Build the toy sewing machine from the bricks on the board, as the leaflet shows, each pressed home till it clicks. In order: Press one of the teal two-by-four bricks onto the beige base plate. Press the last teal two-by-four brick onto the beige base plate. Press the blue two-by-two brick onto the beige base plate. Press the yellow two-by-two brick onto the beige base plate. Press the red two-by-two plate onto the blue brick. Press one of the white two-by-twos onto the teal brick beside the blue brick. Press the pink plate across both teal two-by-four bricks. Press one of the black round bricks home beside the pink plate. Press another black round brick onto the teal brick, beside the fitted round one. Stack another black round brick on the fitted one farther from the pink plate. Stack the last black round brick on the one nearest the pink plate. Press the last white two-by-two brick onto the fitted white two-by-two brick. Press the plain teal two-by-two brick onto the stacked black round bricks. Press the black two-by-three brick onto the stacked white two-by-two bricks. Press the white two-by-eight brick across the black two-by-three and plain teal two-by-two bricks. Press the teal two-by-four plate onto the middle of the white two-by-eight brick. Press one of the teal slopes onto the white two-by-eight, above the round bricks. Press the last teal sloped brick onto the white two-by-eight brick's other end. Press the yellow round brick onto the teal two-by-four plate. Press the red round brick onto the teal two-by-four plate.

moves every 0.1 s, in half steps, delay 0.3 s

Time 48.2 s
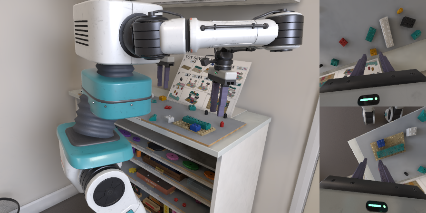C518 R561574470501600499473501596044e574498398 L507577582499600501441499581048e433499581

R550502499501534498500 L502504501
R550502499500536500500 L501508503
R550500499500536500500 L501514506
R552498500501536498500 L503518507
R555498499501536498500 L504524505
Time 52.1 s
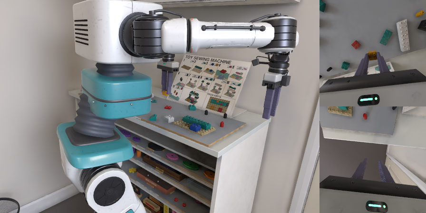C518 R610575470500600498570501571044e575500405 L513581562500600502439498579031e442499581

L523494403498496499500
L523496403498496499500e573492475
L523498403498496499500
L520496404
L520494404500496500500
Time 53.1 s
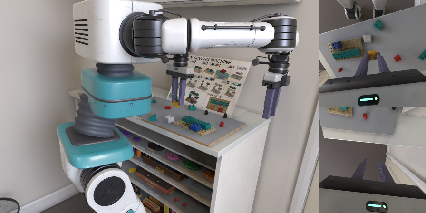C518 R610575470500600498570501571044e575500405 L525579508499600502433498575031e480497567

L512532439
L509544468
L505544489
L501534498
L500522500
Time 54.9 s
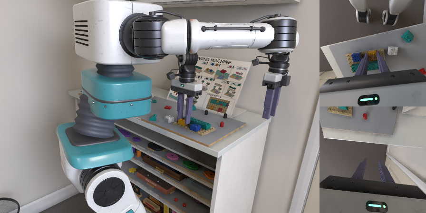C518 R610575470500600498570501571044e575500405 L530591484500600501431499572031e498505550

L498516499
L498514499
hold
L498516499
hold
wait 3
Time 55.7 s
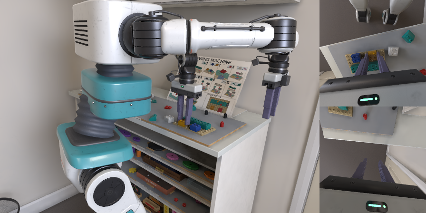C518 R610575470500600498570501571044e575500405 L530592484500600501431499572030e498505550

L500500500
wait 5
L498500499500500500515
hold
L500500500
hold
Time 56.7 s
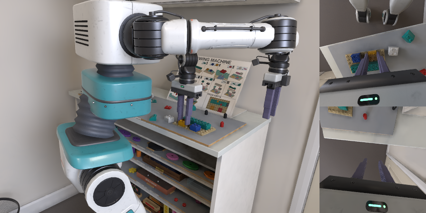C518 R610575470500600498570501571044e575500405 L530592484500600501431499572030e498505550

hold
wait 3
L500494500
L499484502
L499468502
L500456504500498500500
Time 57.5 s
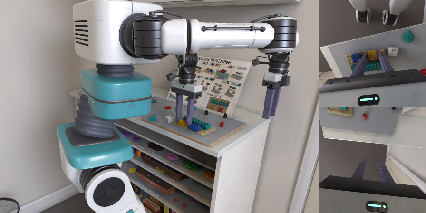C518 R610575470500600498570501571044e575500405 L530592484500600501431499572045e498505550

L494456529500494500500
L485466557500488500500
L477486582499484502500
L473502596499482502500
L473508603502478501500
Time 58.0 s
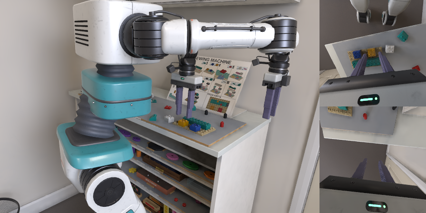C518 R610575470500600498570501571044e575500405 L529583487500600501429500571045e495500553

L474506602502476501500
L473504599501476503500
L475506600501478503500e420496542
L477508601502478501500
L479508598502480501500
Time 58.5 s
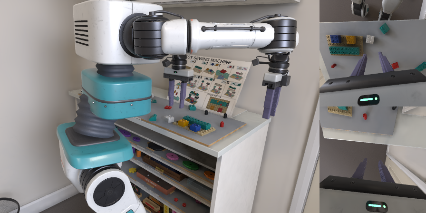C518 R610575470500600498570501571044e575500405 L522582513500600500417500556045e475499570

L479520586502482501500
L481534568500486500500
L489542540500492500500
L498544518502496501500
L501534503
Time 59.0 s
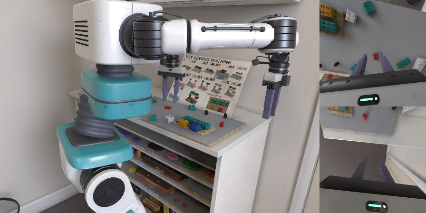C518 R610575470500600498570501571044e575500405 L516585539499600500408499538045e454501579

L502522501
L500510500
hold
L500500500
hold
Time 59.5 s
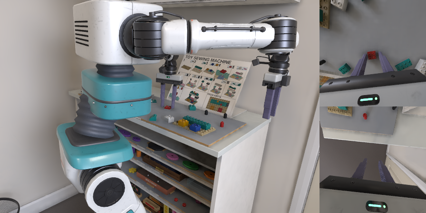C518 R610575470500600498570501571044e575500405 L515595545498600500406498535045e452505580

hold
L503502499501498498500
L505502496
hold
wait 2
L500500500500500500460
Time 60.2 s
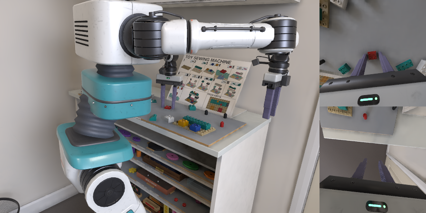C518 R610575470500600498570501571044e575500405 L515596545499600501406499534045e452505579

L500500500500500500460
L500500500500500500460
hold
L500500500500500500469
hold
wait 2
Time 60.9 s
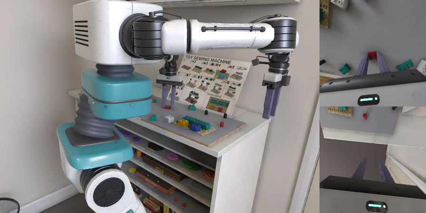C518 R610575470500600498570501571044e575500405 L515596544499600501406499534031e453505579

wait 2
L500492500e499490502
L500484500
L500470500
L502458497500502500500
L510454473500506500500
L519460448500508500500
L529474424499512502500
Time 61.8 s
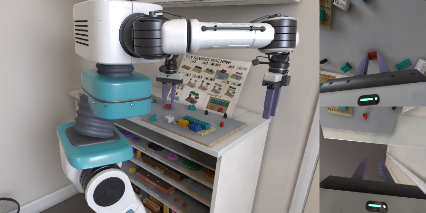C518 R610575470500600498570501571044e575500405 L515592544499600501406499534031e452503580

L537488407499516502500e582490471
L536496402500518500500
L533498403500518500500
L533498405498520499500
L536498405498520499500
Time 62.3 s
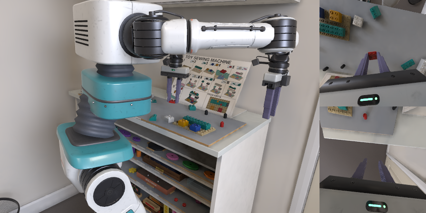C518 R610575470500600498570501571044e575500405 L521583528499600501410498543031e465499575

L535496404498520499500
L535496404498520499500e568496437
L532498404498518499500
L533498405498516499500
L530498410498514499500
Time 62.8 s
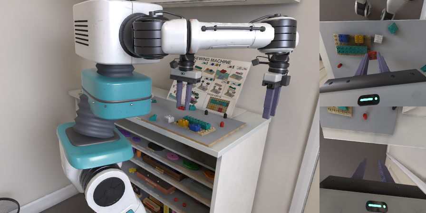C518 R610575470500600498570501571044e575500405 L531582502499600501419498559031e487500561

L526502422499512497500
L519514448
L512526470500502500500
L506526487
L502520497
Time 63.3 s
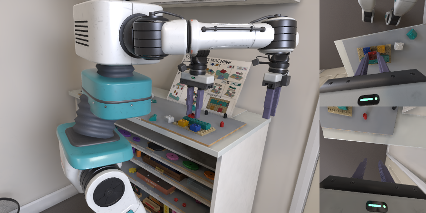C518 R610575470500600498570501571044e575500405 L539582477499600501429499571031e503501541

L500510500
hold
hold
L500504500
L500508500
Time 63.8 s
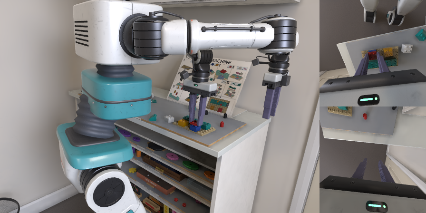C518 R610575470500600498570501571044e575500405 L541588472499600501430499571031e505504537

L500512500
L500514500
L500516500
L500514500
L500514500
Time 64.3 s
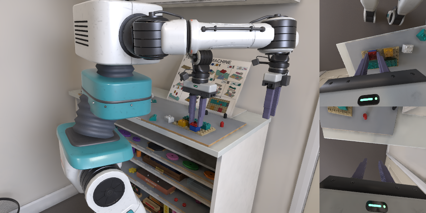C518 R610574470500600498570501571044e575500405 L541589472499600501430499571031e505505537

L500516500
hold
hold
hold
L500518500
hold
hold
L500500500
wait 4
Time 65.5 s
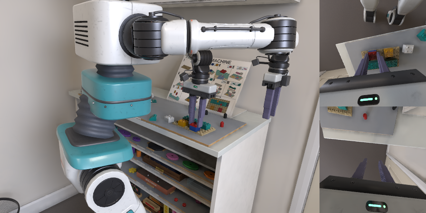C518 R610575470500600498570501571044e575500405 L541589472499600501430499571031e505505537

hold
L500500500500502500515
hold
hold
hold
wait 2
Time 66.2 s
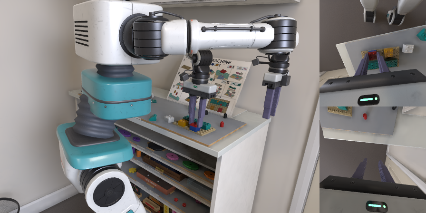C518 R610575470500600498570501571044e575500405 L541589472499600501430499572034e505505537

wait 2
L500492500
L497484501
L495474504500498500500
L490468508500496500500
L486474515500486500500
L480488521500476500500
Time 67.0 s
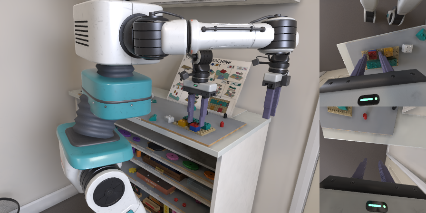C518 R610575470500600498570501571044e575500405 L541588472499600501430499572046e505504537

L477496526500472500500
L476498527500468500500
L478500524500466500500
L477502521500466500500
L477502521499466502500
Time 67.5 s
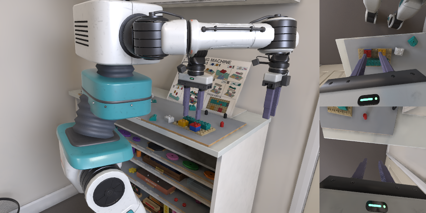C518 R610575470500600498570501571044e575500405 L536582477499600501420499560046e502501543

L480502521499466502500
L481502519500466500500
L481500519500466500500
L481500519500468500500
L479500518500468500500
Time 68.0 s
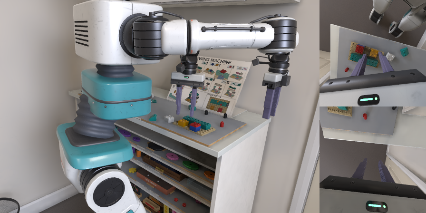C518 R610575470500600498570501571044e575500405 L530582483499600500405499530046e497500550

L479500518499466502500
L481502519501466503500
L479502518502466501500
L479500518500466500500
L478502519500468500500
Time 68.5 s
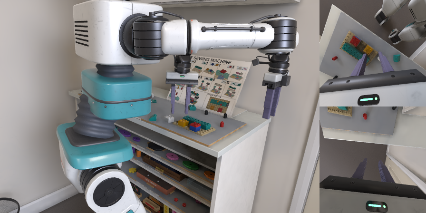C518 R610575470500600498570501571044e575500405 L525582489499600499400499494046e492500557

L477504521500468500500e479494518
L477510521500466500500
L480514521500466500500
L485520517499470502500
L488528511499474502500
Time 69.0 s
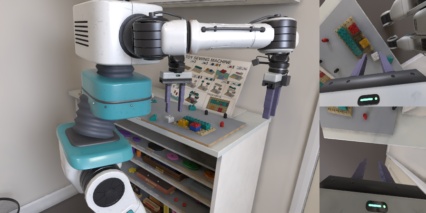C518 R610575470500600498570501571044e575501405 L519583494500600499407500463046e486499562

L496532507500482500500
L499534502500492500500
L501528498500496500500
L501520498
L500510500
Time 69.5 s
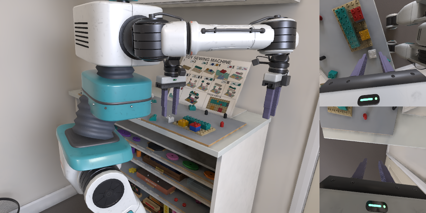C518 R610575470500600498570501571044e575501405 L516589498500600499418499442046e484503564

hold
L500500500
hold
L500500500500500500460
L500500500500500500460
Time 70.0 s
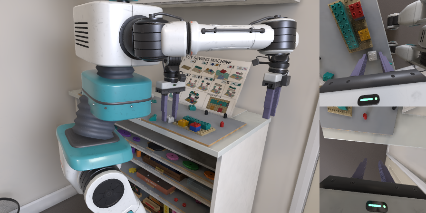C518 R610575470500600498570501571044e575501405 L516594498500600499419499441046e484506564

L500500500500500500460
L500500500500500500466
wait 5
L500494500
L502484501
L502472501
L503462499
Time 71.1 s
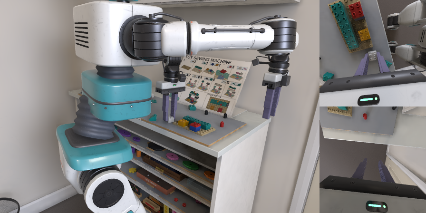C518 R610575470500600498570501571044e575501405 L516594498500600499419499441031e484506564

L511452493
L523448486502498501500
L545462474502494501500
L567480464502492501500
L578490459500492500500
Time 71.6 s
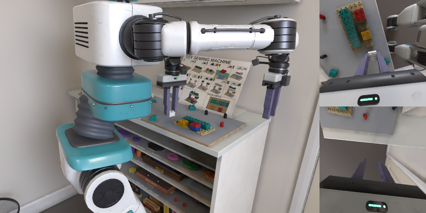C518 R610575470500600498570501571044e575501405 L517585497500600499419499441031e484501564

L580494458501492498500
L580496458499494497500
L580496458499494497500
L574500464501494498500
L561508470501496498500
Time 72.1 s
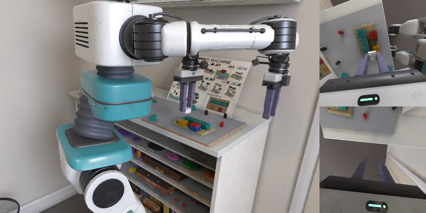C518 R610575470500600498570501571044e575501405 L535579488498600500424499435031e496499551

L539522482499498497500
L521532492499498497500
L508530498
L501520498
L500508500
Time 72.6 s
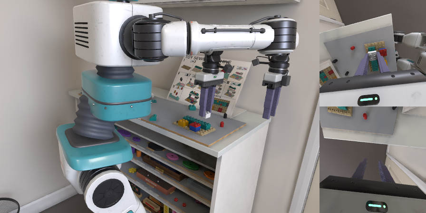C518 R610575470500600498570501571044e575501405 L552581479498600500427499432031e505503536

hold
hold
L500504500
L498506499
L498506499
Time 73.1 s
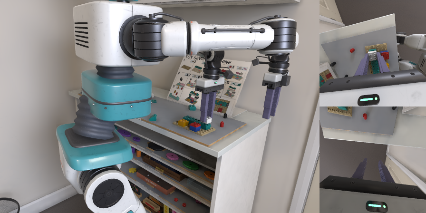C518 R610575470500600498570501571044e575501405 L553585479499600500427499432031e506505536

L500504500
hold
hold
hold
L499500497
